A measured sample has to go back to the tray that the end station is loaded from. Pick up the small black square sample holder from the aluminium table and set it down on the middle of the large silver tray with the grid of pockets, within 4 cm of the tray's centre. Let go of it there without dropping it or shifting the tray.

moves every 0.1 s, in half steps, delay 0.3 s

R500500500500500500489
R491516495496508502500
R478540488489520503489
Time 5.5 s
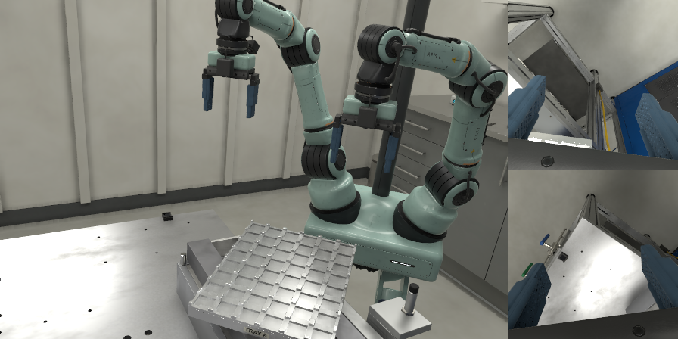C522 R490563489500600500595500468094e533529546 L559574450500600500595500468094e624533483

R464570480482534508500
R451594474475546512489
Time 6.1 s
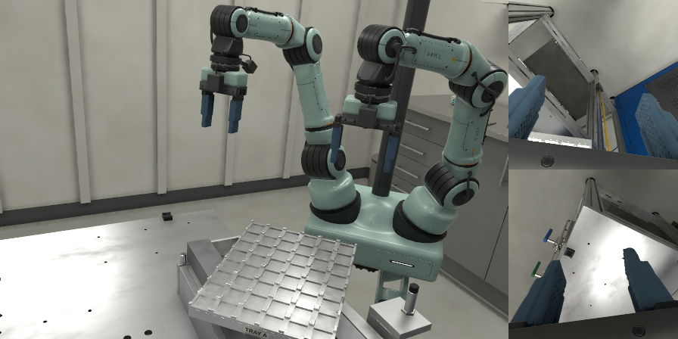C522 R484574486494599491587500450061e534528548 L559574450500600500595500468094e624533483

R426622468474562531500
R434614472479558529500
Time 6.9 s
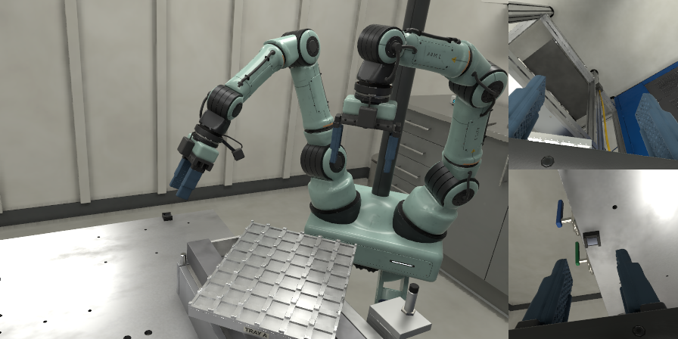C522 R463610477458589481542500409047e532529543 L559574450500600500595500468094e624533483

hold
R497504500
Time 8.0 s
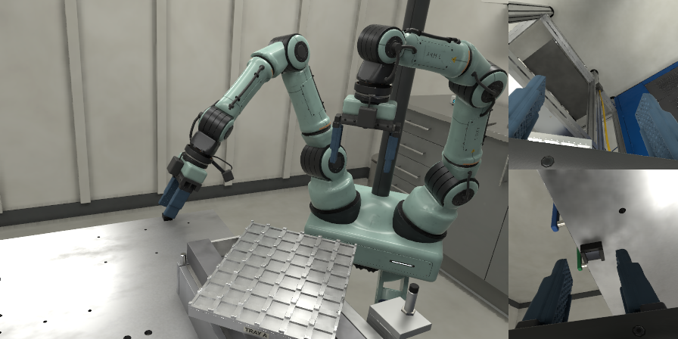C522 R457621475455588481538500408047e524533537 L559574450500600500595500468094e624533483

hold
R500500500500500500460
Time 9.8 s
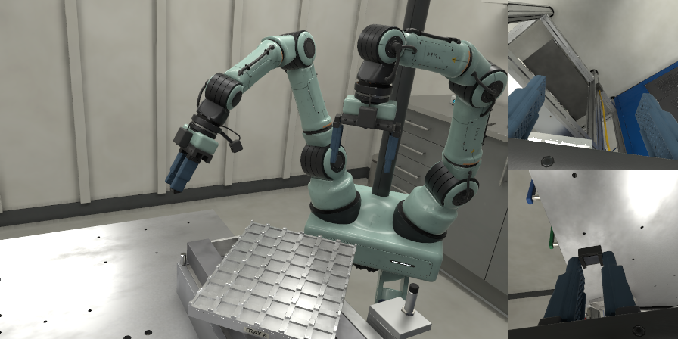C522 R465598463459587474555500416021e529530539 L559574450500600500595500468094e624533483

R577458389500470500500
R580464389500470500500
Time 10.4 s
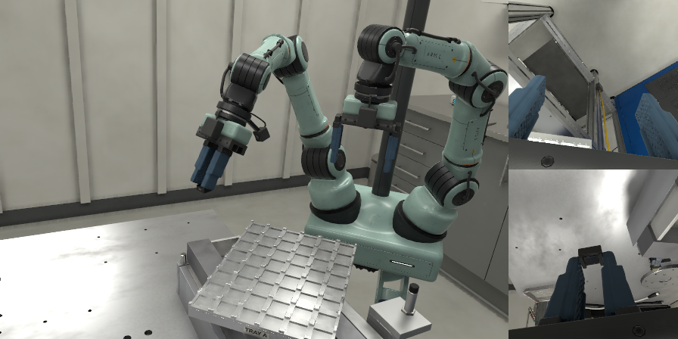C522 R483585436467588465574500433021e524534530 L559574450500600500595500468094e624533483

R587492382499470499500
R587500382497470500500
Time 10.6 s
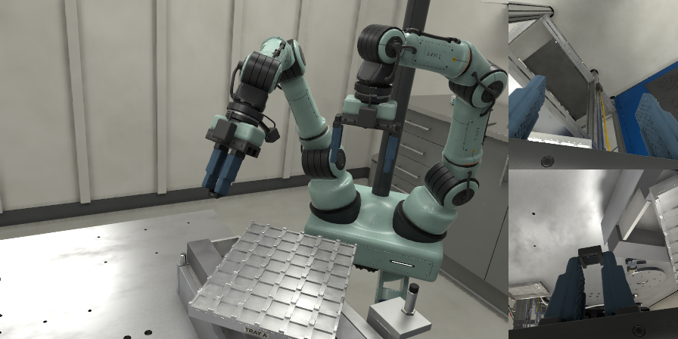C522 R490584427470588462579501439021e522536524 L559574450500600500595500468094e624533483

R586506386497470500500
R578514395499472501500
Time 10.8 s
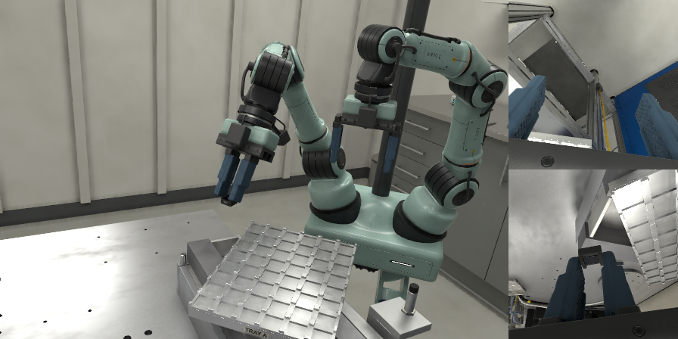C522 R497583417474588460584501446021e521539516 L559574450500600500595500468094e624533483

R570520406500476500500e522556411
R552528428500482500500e518548433
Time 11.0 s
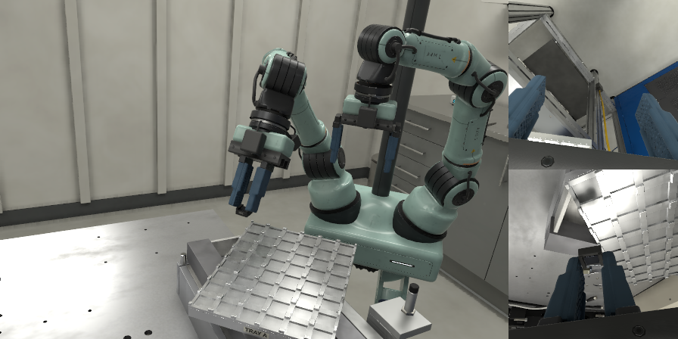C522 R504583408478588458588500453021e521543508 L559574450500600500595500468094e624533483

R536532452500488500500
R519526474
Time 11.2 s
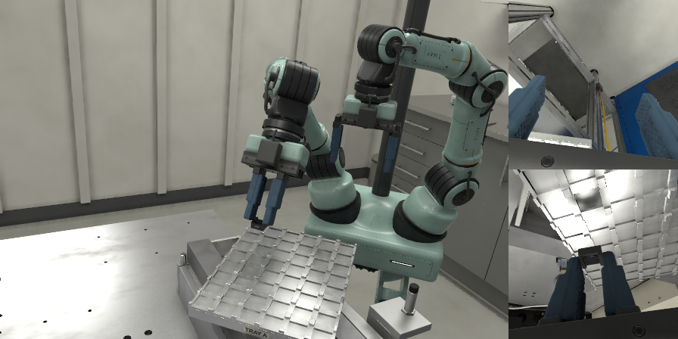C522 R510584399481588456592500461021e523547500 L559574450500600500595500468094e624533484

R508514488
hold
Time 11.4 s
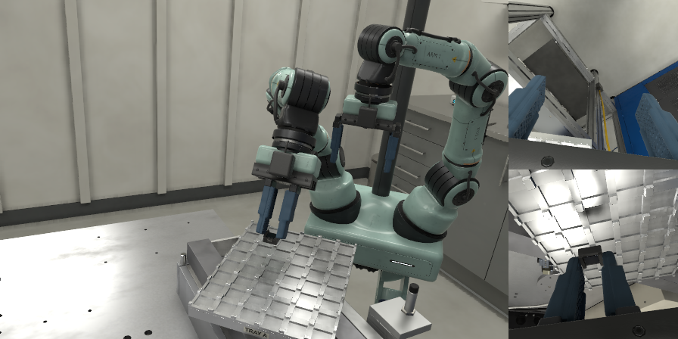C522 R515586393483588455594500465021e525552493 L559574450500600500595500468094e624533483

hold
R500500500
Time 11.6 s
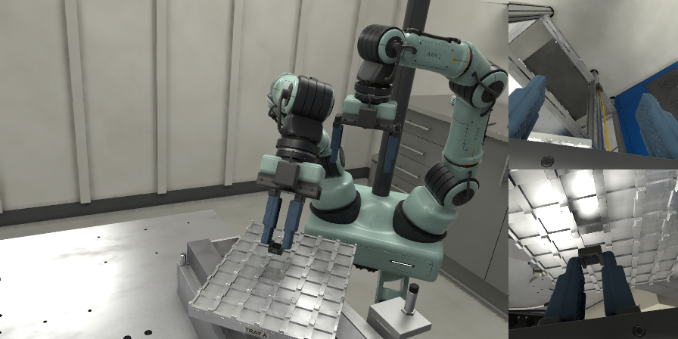C522 R516588391484588455594500467021e525554491 L559574450500600500595500468094e624533483

hold
R500502500
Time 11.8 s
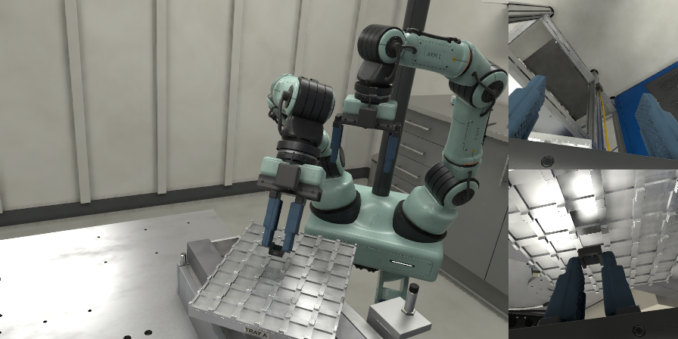C522 R516589391484588455594500467021e525554490 L559574450500600500595500468094e624533483

R501506499500498500500
R500510497
R500514497
R500514497
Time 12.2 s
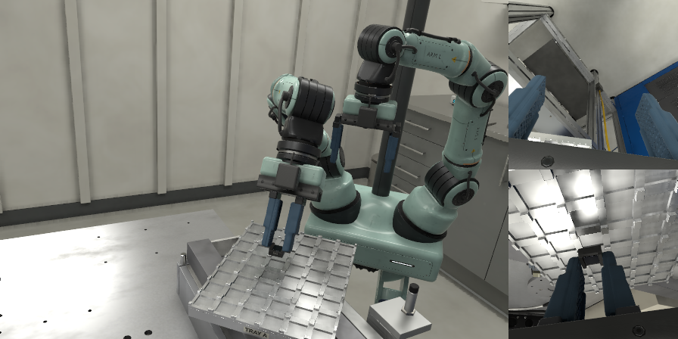C522 R516589391484588455594500467021e525554490 L559574450500600500595500468094e624533483

R500516497
R501516499
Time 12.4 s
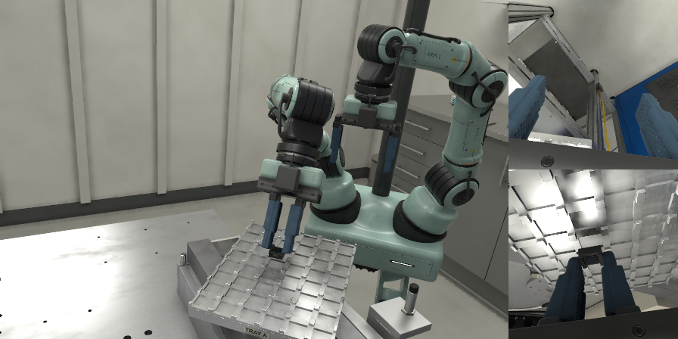C522 R516590390484588455595500468021e525554490 L559574450500600500595500468094e624533483

R500514500
R500512500
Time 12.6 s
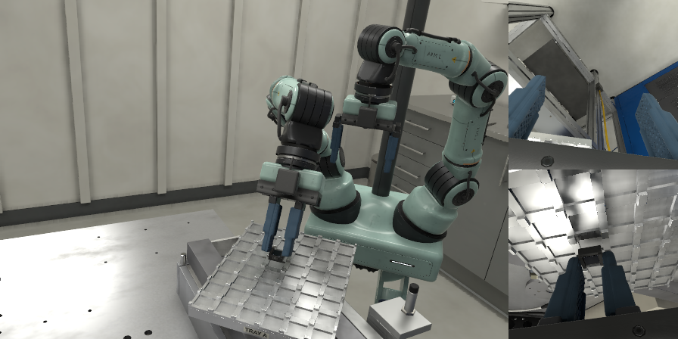C522 R516591390484588455595500468021e525555490 L559574450500600500595500468094e624533483

R500510500
R500510500
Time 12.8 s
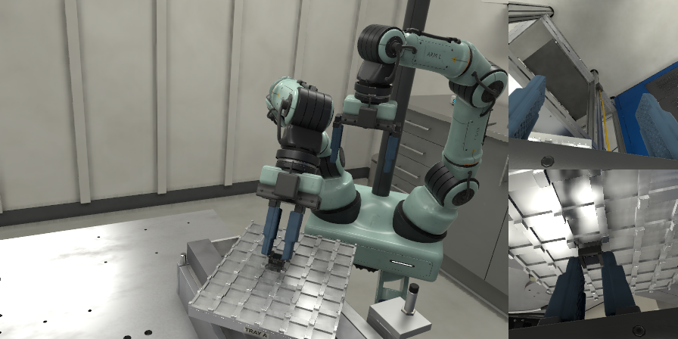C522 R516592390484588455595500468021e525555490 L559574450500600500595500468094e624533483

hold
hold
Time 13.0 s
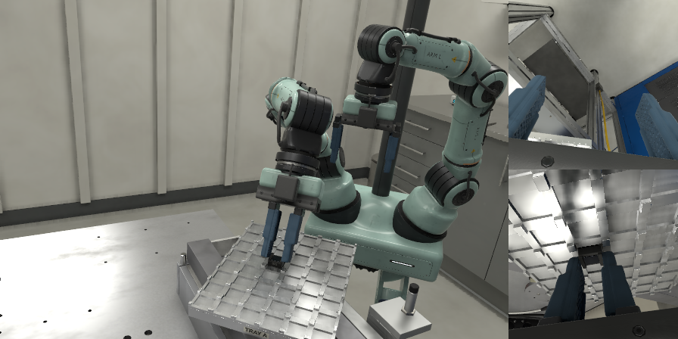C522 R516593390484588455595500468021e524555490 L559574450500600500595500468094e624533483

hold
R500504500500500500518
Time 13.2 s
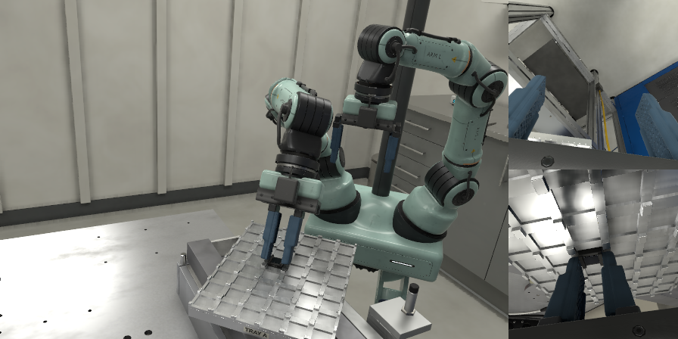C522 R516594390484588454595500468021e524555490 L559574450500600500595500468094e624533483

hold
hold
hold
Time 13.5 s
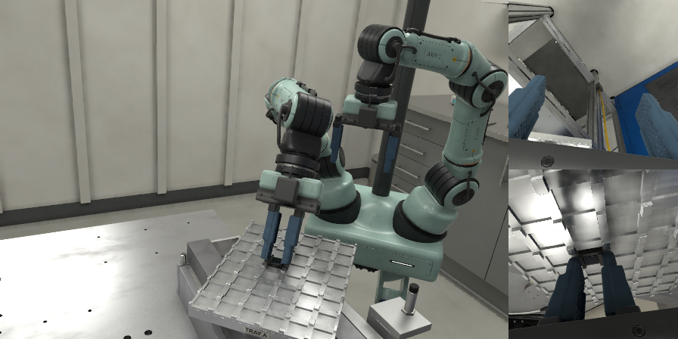C522 R516594390484587454595500468021e524555491 L559574450500600500595500468094e624533483

R500490500500500500507
R502468504
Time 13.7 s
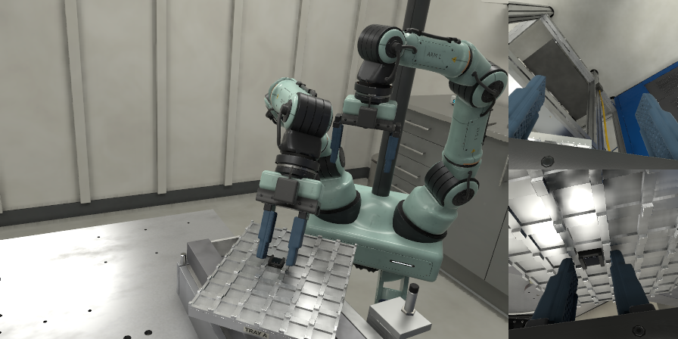C522 R516594390484588454595500468039e524555491 L559574450500600500595500468094e624533483

R506438514
R511408535
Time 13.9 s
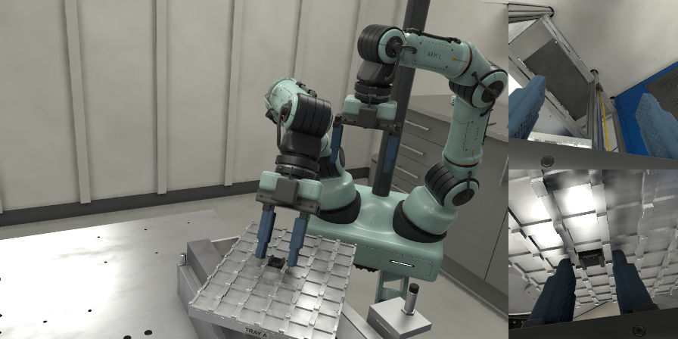C522 R516594390484587454595500468039e524555491 L559574450500600500595500468094e624533483

R518394554
R521400568
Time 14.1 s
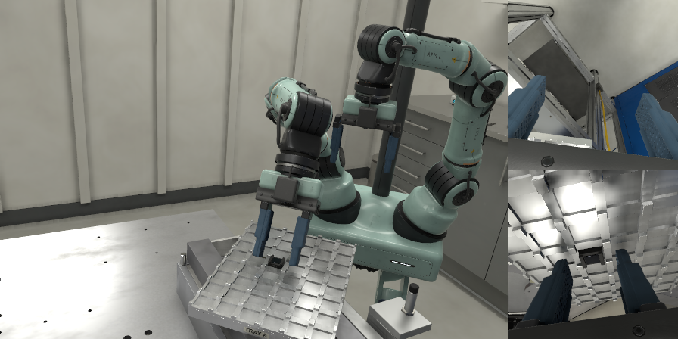C522 R516593390484588454595500468047e524554491 L559574450500600500595500468094e624533483

R523422564
R516454545
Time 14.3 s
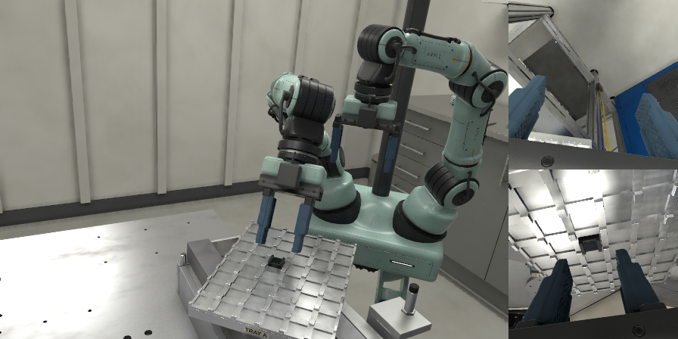C522 R517587392484587454595500468047e526553492 L559574450500600500595500468094e624533483

hold
hold
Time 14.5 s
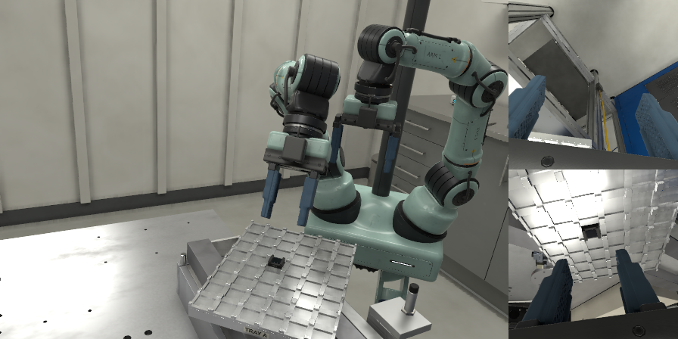C522 R519578397484587454595500468047e526548496 L559574450500600500595500468094e624533483

hold
hold
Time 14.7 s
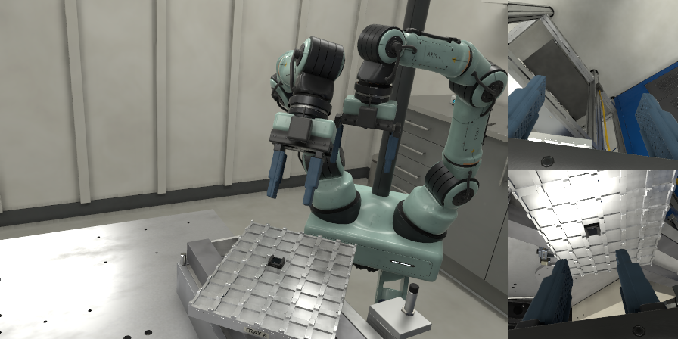C522 R520572402484587454595500468047e527545500 L559574450500600500595500468094e624533483

hold
hold
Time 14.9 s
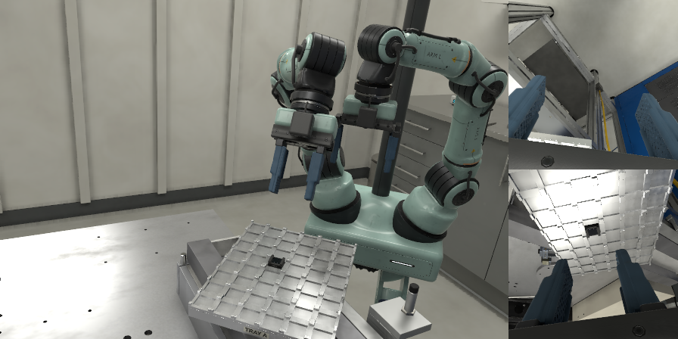C522 R521572403484587454595500468047e527545500 L559574450500600500595500468094e624533483

hold
hold
